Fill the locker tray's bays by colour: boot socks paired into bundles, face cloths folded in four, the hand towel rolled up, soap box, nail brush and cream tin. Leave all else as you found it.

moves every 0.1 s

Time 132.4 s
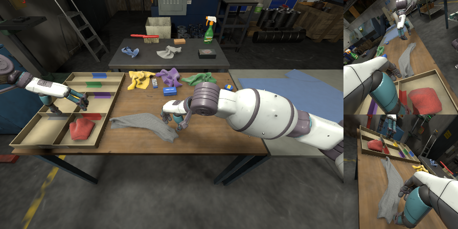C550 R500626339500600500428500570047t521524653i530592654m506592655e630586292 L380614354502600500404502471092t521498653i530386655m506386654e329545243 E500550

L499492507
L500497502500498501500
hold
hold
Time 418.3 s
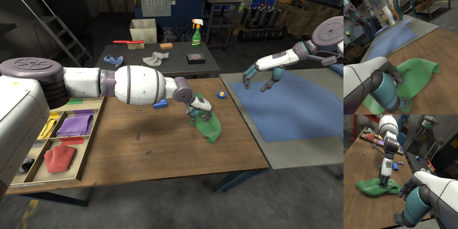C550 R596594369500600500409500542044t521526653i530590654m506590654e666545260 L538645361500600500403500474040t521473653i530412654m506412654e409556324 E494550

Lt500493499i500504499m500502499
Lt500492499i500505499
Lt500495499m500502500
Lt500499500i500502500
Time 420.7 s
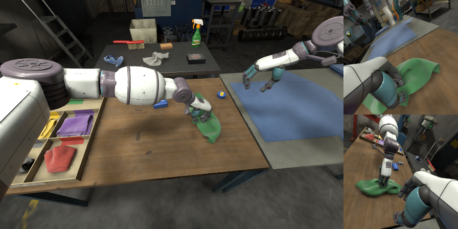C550 R596594369500600500409500542044t521526653i530590654m506590654e666545260 L538646361501600501403501474013t522455650i530424653m506419653e409556323 E494550

L499503499t502484495i499512496m500507498
Lt501486495i499511496m500507498
L499504500t501487496i499512497
Lt502486495i500512496m501506498
Lt502485495i500513496m501507499
Li500513496
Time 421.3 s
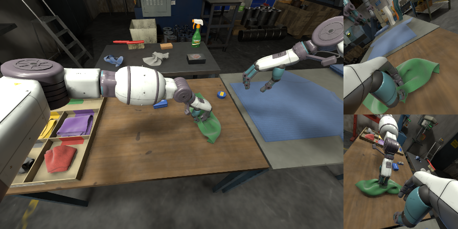C550 R596594369500600500409500542044t521526653i530590654m506590654e666545260 L538645361501600501403501474006t522451650i530427653m506423653e409556324 E494550

L499503500t502484494m500507498
Lt502483494i500514495m500508497
Li500515495
hold
Lt502482494m501508498
Lt502481493
L499503499i499515495
Lt502480492m500509497
Li499516494
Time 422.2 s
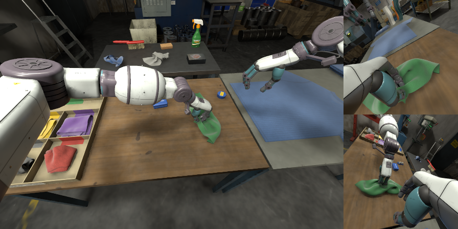C550 R596594369500600500409500542044t521526653i530590654m506590654e666545260 L538645361500600501403501474004t522452651i530429654m506426654e409556324 E494550

Lt502479492
hold
Li499516494
L500500500500500500500m501509497
L499500500
L497499499499500501500t502478492
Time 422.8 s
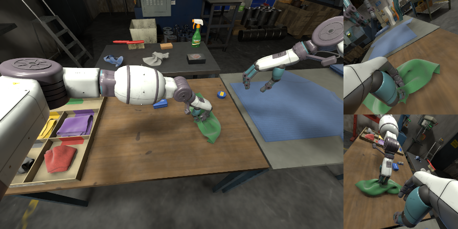C550 R596594369500600500409500542044t521526653i530590654m506590654e666545260 L538644361501600501403501474004t522452651i530430654m506427654e409556323 E494550

L496495498i499516493m500509496
L495489498500499501500i499517493
L494485498500497500500t502478491
L491481498500496500500
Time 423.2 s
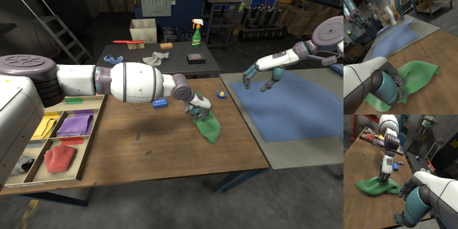C551 R596594369500600500409500542044t521526653i530590654m506590654e666545259 L536640360500600500404500472002t522452652i529430654m506428654e407553323 E494550

L488479497499494500500e486484496
L484477496499492500500e483482495
L483476494499492500500
L482477494500492501500
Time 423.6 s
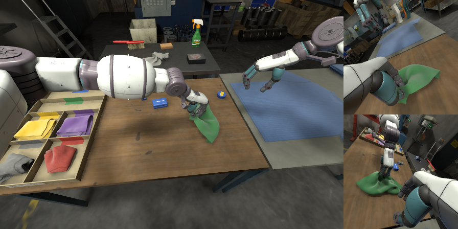C551 R596594369500600500409500542044t521526653i530590654m506590654e666545259 L530631358500600500407500462002t521452652i529430654m506428654e400547321 E494550

L485479495500494501500t503477491
L489486496499496500500
L495493498499498500500
Lm501509497
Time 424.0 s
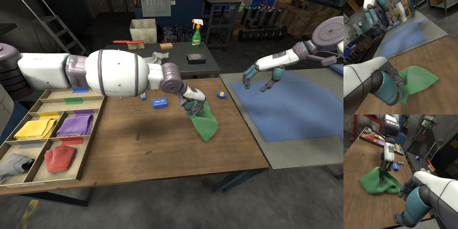C550 R596594369500600500409500542044t521526653i530590654m506590654e666545260 L526626357500600499410499457002t521452652i529430654m506428654e395544319 E494550

hold
hold
Li500518493
hold
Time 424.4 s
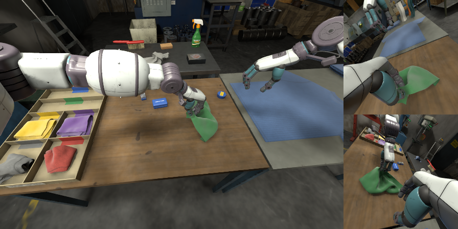C551 R596594369500600500409500542044t521526653i530590654m506590654e666545259 L526626357500600499410499457002t522452652i530430654m506429654e395544319 E494550

hold
Lt503476490
hold
L499495499500498500500
L497487497501495500500
L494478493501490500500e492487496
